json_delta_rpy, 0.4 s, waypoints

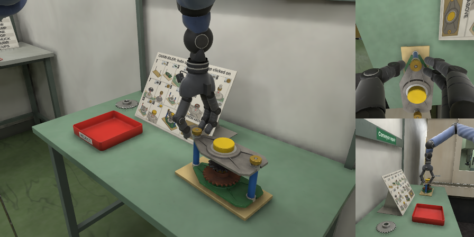R 296 -715 154, 0 0 -100, 66 -75 0, 45, tips 0 -34 176, 15 33 178, -15 33 178. Base. Camera -477 -731 562, 90 8 -44, 9 -100 0

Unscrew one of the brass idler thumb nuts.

{"arm": {"position": {"x": 0.3, "y": -0.1, "z": 0.3}, "rotation": {"roll": -0.1, "pitch": -0.1, "yaw": 0.5}, "grip": 0.14, "thumb": {"thumb_x": 0.0, "thumb_y": 11.8, "thumb_z": 0.0}, "index": {"index_x": 0.0, "index_y": -12.7, "index_z": 0.0}, "middle": {"middle_x": 0.0, "middle_y": -12.7, "middle_z": 0.0}}}
